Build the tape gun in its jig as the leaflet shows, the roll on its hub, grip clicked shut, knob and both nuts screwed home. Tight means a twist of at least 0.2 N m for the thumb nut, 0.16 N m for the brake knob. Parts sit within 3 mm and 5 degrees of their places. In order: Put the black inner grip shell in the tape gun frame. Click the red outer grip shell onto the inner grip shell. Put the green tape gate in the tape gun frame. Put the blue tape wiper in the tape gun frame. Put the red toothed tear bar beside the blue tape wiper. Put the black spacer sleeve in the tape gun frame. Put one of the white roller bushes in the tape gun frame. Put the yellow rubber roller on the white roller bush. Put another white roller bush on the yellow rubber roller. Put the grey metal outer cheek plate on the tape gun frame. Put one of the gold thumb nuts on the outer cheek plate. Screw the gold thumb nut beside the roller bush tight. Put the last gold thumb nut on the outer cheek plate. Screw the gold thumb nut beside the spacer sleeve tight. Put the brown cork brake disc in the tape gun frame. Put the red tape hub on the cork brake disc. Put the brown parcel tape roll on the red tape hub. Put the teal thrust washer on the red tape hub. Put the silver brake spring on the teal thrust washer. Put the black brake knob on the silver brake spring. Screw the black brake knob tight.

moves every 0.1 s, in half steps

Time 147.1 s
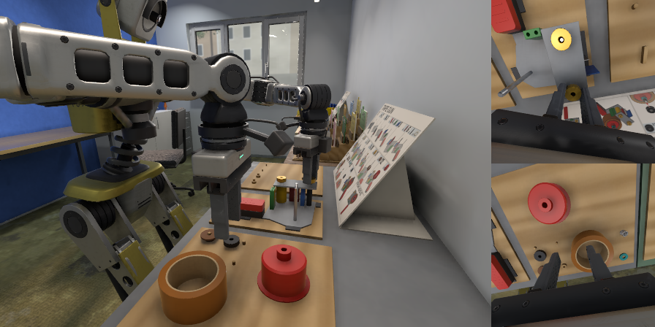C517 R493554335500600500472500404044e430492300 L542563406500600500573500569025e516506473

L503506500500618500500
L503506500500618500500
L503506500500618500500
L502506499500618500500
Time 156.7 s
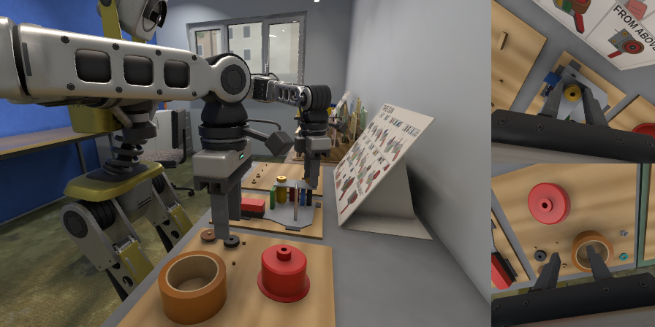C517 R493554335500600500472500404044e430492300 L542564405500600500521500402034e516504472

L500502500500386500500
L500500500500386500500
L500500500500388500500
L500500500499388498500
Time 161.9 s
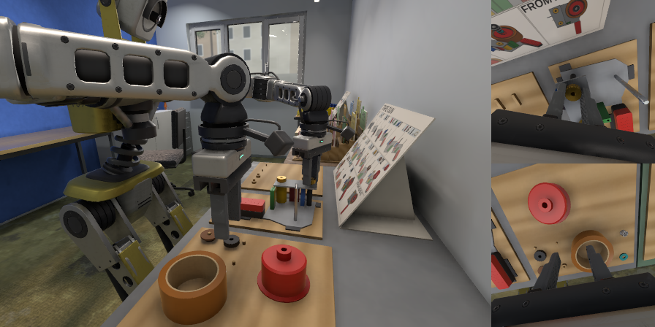C517 R493554334500600500472500404044e430492300 L542564405500600500422500437025e516503472

L503500500497544500500
L503500500500512500500
hold
hold
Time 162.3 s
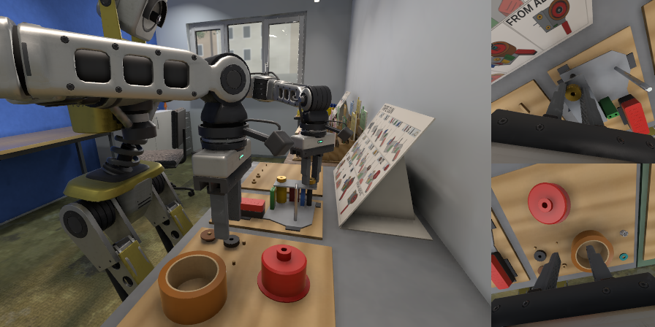C517 R493554334500600500472500404044e430492300 L542564405500600500415500447025e516503473

L503500500500498500514
L503500500500498500509
hold
hold
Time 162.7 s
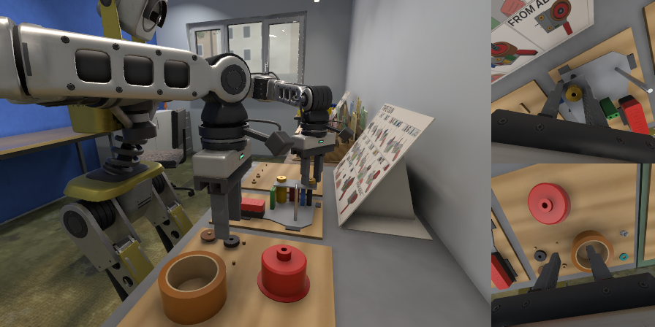C517 R493554334500600500472500404044e430492300 L542564406500600500416500446034e516503472

L500500500500474500500
L500502500500430500500
L500502500500398500500
L500500500500388500500
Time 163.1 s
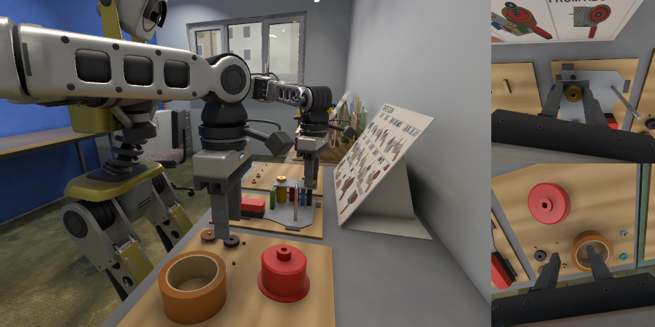C517 R493554335500600500472500404044e430492300 L542564405500600500458500409034e516503472

L500500500500388500500
L500500500500388500500
L500500500500388500500
L497500500500388500500
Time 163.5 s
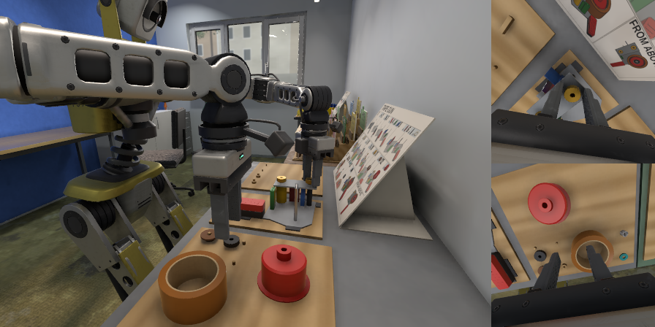C517 R493554335500600500472500404044e430492300 L542564405500600500540500409034e516504473

L497500500500388500500
L500500500500388500500
L500500500500388500500
L500500500500388500500
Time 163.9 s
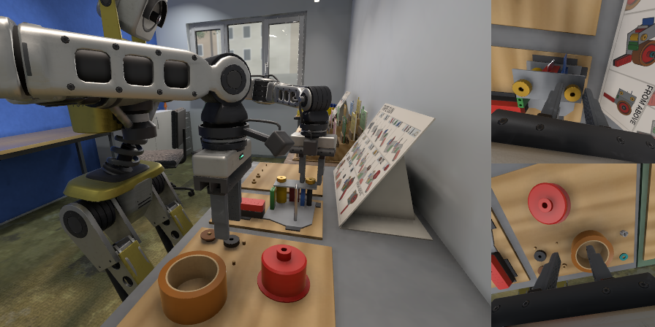C517 R493554335500600500472500404044e430492300 L542564405500600500592500460034e516505473

L500500500500388500500
L500500500500388500500
L500500500500388500500
L500500500500388500500
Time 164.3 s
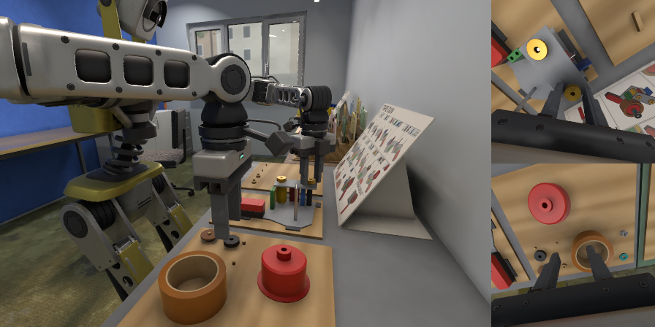C517 R493554335500600500472500404044e430492300 L542564405500600500585500552034e516506473

L500500500500388500500
L500500500500388500500
L500500500500388500500
L500500500500388500500
